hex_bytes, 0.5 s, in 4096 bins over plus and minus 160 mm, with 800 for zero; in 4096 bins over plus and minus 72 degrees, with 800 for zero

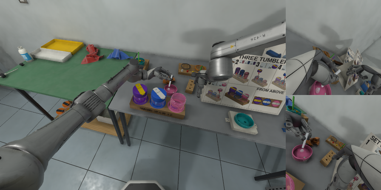R 308 493 489, 0 100 0, 25 0 97, 96, tips 9 -7 134, 25 100 138, 7 110 135, -11 43 72. L 168 496 577, 86 17 -49, -50 1 -87, 5, tips 17 -40 135, 25 -60 136, 7 -61 135, -11 -45 64. Base. Camera 606, 0 75 66, 100 0 0

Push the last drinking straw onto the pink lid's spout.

80080080080080080012C80080080080080080080080080080080080077F80B81680680B820FFF800800800800800800800800800800800800800800800
